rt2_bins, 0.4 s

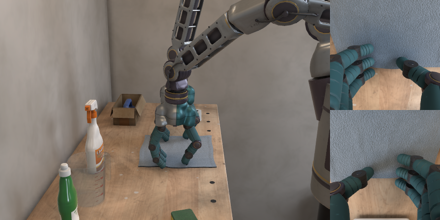R 242 -721 31, 5 1 -100, 74 -67 3, 57, tips 0 -44 232, 37 42 235, 0 41 234, -37 41 234. L 412 -544 31, -1 -5 -100, -74 68 -3, 57, tips 0 44 232, 37 -41 235, 0 -41 235, -37 -41 234. Camera 1315 472 699, -61 -72 -33, -76 65 0

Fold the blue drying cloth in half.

0 128 128 128 128 128 128 209 128 133 127 128 124 128 128 124 127 128 124 127 128 128 128 128 128 128 208 128 123 128 128 131 127 128 132 128 128 131 128
